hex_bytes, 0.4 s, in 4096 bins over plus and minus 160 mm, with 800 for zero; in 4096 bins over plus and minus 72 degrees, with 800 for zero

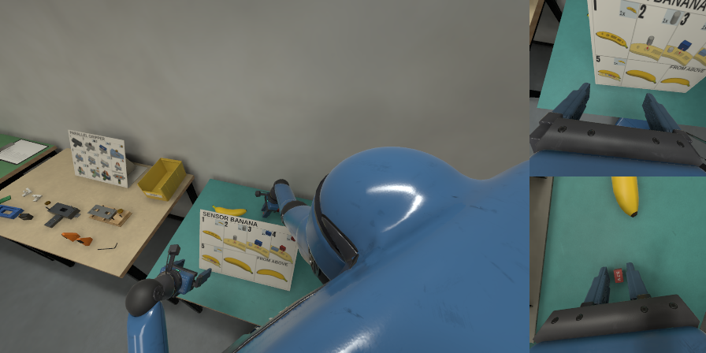R 0 921 600, -36 93 -5, -14 0 99, 32. L -241 705 233, 16 82 55, 96 0 -29, 94. Base. Camera 949, 0 72 69, 100 0 0

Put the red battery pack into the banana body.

8057FB800800800800FFF800800800800800800000800800800
